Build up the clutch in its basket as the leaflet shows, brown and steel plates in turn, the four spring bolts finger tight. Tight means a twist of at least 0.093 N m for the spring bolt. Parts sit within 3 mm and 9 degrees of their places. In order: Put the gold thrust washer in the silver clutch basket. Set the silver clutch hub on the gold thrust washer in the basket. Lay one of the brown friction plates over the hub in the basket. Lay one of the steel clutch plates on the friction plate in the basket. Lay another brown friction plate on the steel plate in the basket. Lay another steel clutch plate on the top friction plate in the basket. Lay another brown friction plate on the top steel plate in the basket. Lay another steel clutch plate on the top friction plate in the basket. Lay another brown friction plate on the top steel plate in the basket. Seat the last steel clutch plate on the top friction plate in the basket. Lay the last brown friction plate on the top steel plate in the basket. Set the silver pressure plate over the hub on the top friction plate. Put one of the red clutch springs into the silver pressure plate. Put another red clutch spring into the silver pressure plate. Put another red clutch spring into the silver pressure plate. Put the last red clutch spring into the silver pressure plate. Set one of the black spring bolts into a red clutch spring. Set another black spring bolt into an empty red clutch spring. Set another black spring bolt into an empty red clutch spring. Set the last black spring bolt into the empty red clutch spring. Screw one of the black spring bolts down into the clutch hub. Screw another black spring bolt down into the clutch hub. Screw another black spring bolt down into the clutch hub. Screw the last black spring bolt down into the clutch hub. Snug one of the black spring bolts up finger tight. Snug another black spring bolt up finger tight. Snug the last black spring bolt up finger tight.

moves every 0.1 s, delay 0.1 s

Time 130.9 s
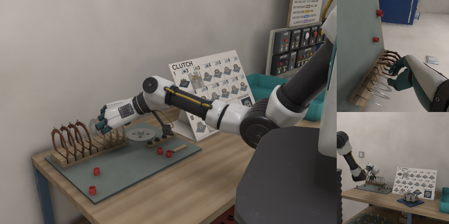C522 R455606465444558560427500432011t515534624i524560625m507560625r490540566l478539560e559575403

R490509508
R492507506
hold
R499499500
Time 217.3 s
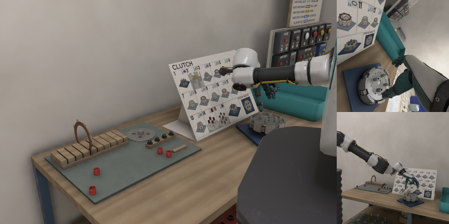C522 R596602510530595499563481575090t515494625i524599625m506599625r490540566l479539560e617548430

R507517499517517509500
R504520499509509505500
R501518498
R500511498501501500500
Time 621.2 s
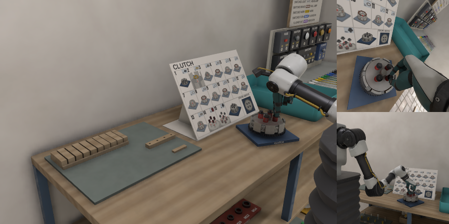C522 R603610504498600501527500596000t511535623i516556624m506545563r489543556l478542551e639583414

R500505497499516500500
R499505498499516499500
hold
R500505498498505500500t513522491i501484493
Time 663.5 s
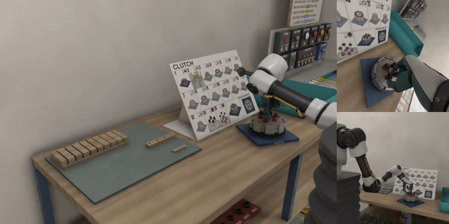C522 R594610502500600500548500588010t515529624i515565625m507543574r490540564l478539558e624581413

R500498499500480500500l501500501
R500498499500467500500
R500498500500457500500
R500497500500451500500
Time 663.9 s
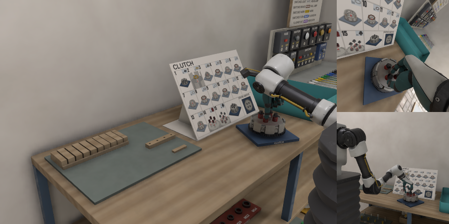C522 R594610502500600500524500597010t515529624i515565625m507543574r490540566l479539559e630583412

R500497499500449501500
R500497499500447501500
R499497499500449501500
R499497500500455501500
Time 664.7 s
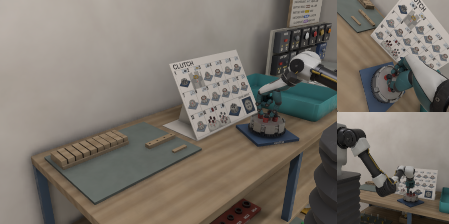C522 R594610502500600500416500553010t515529624i515565625m507543574r490540566l479539560e659575426

hold
hold
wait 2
R501499499t500504500i500496500
R501499499500501500500
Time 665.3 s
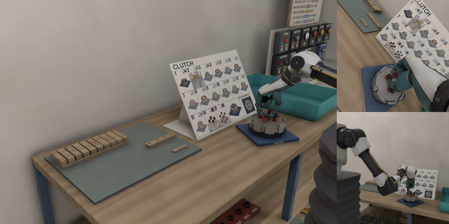C522 R594610502500600499412500547010t515529624i515565625m507543574r490540566l479539560e659574427

Rt500504500
Rt500503500i501496500
Rt500504500
Rt500499500i500500499
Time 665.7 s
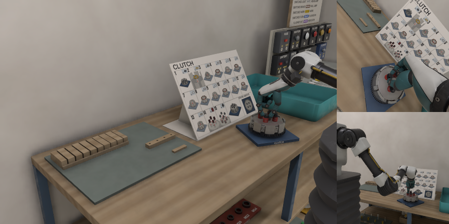C522 R594610502500600499412500547004t515533624i515561625m507543575r490540566l479539560e660574427

Rt500506498i500494498m500500499r500500499l500500499
Rt501508498i501493498m500500497r500500498l500500498
Rr500500497
R499500499t500508498i501494498m500500497l500500498
R499501499t500509497i501492498m500500497r500500498l500501498
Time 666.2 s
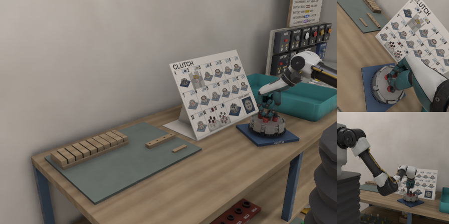C522 R594610502500600499412500547001t516535624i516558625m507543572r490540564l479539558e660574427

R499503499t500510497m500500497r500501498l500501498
R500505499t501511496i502491497m500500497r500501498l500501498
R500506499500500500500t501513496i502490497r500501498
Rt501514495i502489496m500500498r499501498l500500498
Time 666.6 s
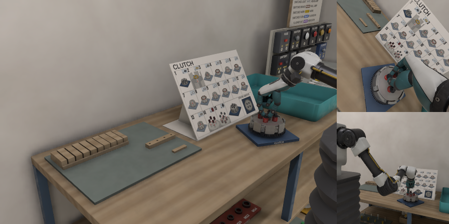C522 R594610502500600500412500547001t516534624i516557624m507544568r490541561l479540555e659574427

Rt501516495i502488496r499501498
hold
Rt501518494i502486495m500501498r500501498l500501499
R500505498499502499500
R500505498499510499500t501520493i502484494l500501499
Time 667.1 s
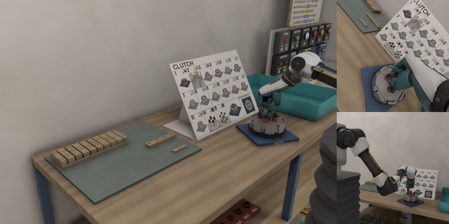C522 R594610502499600500412499548001t516535624i517557625m507544566r490542559l478541553e660574427

R500506499499518499500t502521492i503483493m500500499r500500499
R501506499500524499500
R501505498500525499500t504522491i503482492m500500498r500501498l501500499
R501506498499526499500
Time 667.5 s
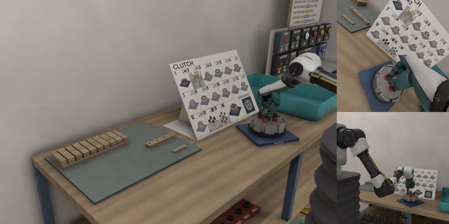C522 R594610502499600501427499568000t514535624i518556624m507545565r490542558l478541552e658577423

R501506499499524499500
R501506499499516499500t508522492i503483493
hold
R502505499t511522492i503484493l500500499
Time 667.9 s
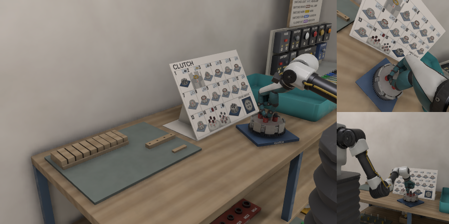C522 R593610502498600500447499585000t510535624i516555624m507545563r490543556l479541551e652580418

hold
hold
R502505498499506499500
R502505498499511499500t511523491
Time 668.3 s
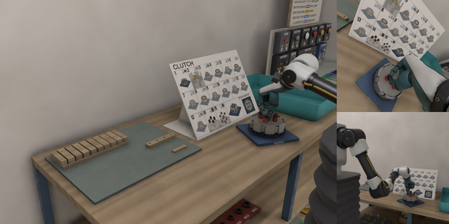C522 R594610502499600500448499585000t511535624i517555624m507545563r490543556l478541551e652581418

R502505498499509499500
Rt513523491
hold
R502505499499501498500
hold
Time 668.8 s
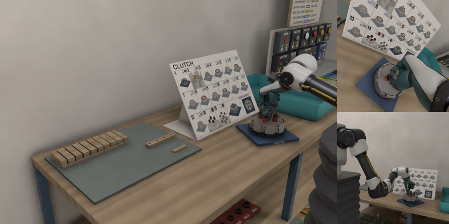C522 R594610502498600500456499590000t510535624i517555624m507545563r490543556l478541551e650581416

Rt515523491i502485494
hold
hold
R501506498499505499500
R501506498499508499500
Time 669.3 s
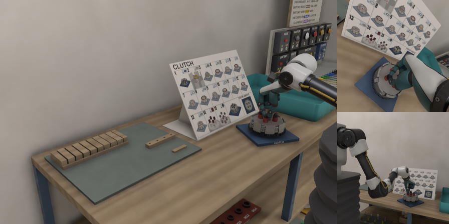C522 R594610502499600500456499590000t512535624i518555624m507545563r490543556l478541551e649581417

R501506498499507499500
hold
hold
hold
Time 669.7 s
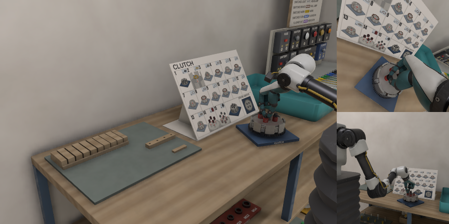C522 R594610502499600501463499593000t511535624i519555624m507545563r490543556l478541551e647582416

hold
R501502498499493499500
R501500498499486499500
R501499498500488499500t515523491i501484493
hold
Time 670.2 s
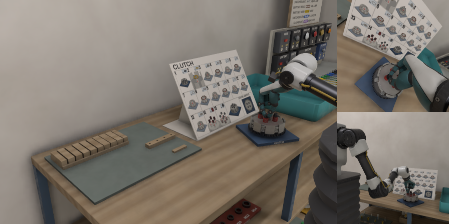C522 R594610502500600500452500588000t513536624i518556625m507545563r490543556l478541551e650581417

hold
hold
Rt507511496i500491496
Rt500499500i500499500
Rt500497500i500502500
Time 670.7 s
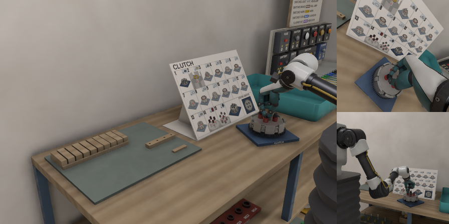C522 R594610502500600500450500587000t513536624i518557625m507545563r490543556l478541551e651581417

Rt501496500i500504500
Rt501496500i500504500
hold
hold
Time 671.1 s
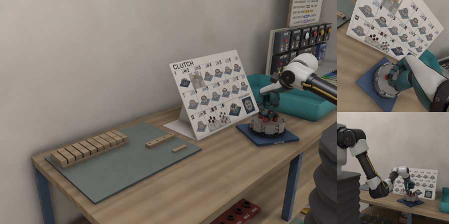C522 R594610502500600500450500587006t513532624i518560625m507545563r490543556l478541551e651581417

hold
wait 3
R499493499
R499488499499500500500
R499486500t500499500i499500500m500499502r500499502l500499501
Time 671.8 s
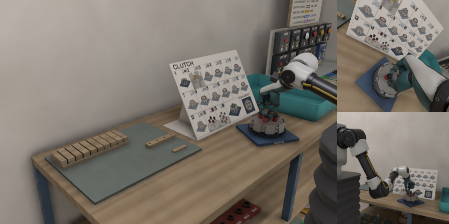C522 R594609502500600500450500587008t513530624i518562625m507545563r490543556l478541551e651581417

R499489500t501499500i498501500m500499506r500498503l500498505
R499493499i498502500r500497504l500499504
Rm499500506r500499506
Ri499501501m499500505r500500504l501499504
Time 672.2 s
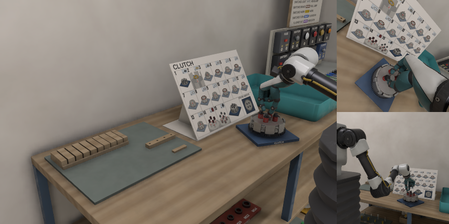C522 R594606502500600499450501587009t514529624i516563625m507544569r490540560l478540555e651580419

Rt501500501m500500504r500500502l501499504
Ri499500500r500500502l501499504
R500492498t501487500i500513499m500500502r500500502
R500479497t500475500i499525500r500500502
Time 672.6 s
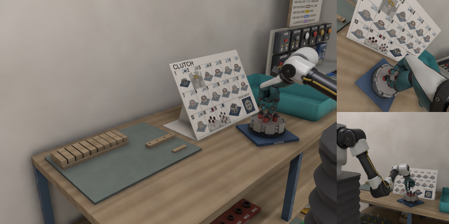C522 R594605502500600499450501587010t515529625i515564626m507543573r490541564l479539559e651580419

R501464490t500466500i499534500
R502453478t500474499i500525499r500500501
R503450468t500482497i501516497
R504456464500500500500t500492498
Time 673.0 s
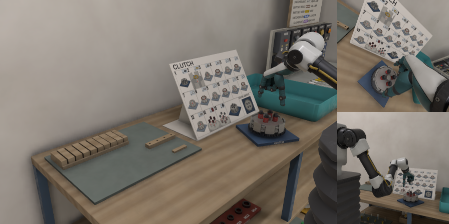C522 R595591496500600500451500587063t515494625i515600625m506543574r490541566l479539560e653579421

R503465468
R502476476
R501485486
R500494494
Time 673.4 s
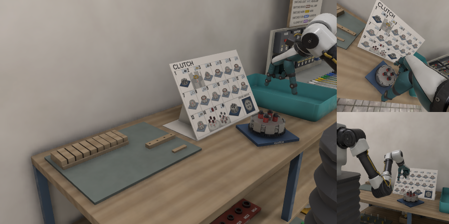C522 R596579485500600500451500587070t515488623i515602625m506543574r490541566l479539560e654579421

R499498498
hold
hold
hold
hold
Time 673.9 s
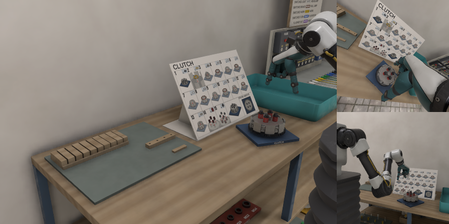C522 R596578485500600499451500587070t515488623i515602625m506543574r490541566l479539560e653579421

hold
R498498499
hold
hold
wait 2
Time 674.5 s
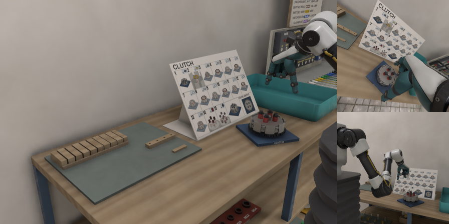C522 R596578485500600499451500587070t515488623i515602625m506543574r490541566l479539560e653579421

hold
hold
hold
hold
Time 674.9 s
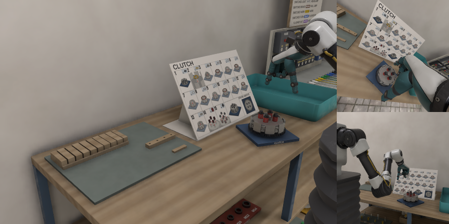C522 R596578485500600499451500587070t515488623i515602625m506543574r490541566l479539560e653579421

hold
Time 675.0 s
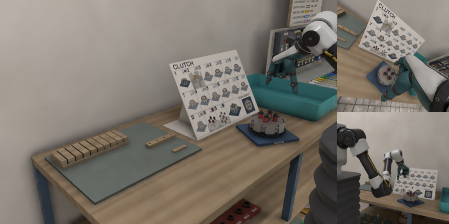C522 R596578485500600499451500587070t515488623i515602625m506543574r490541566l479539560e653579421

hold
hold
hold
hold
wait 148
done
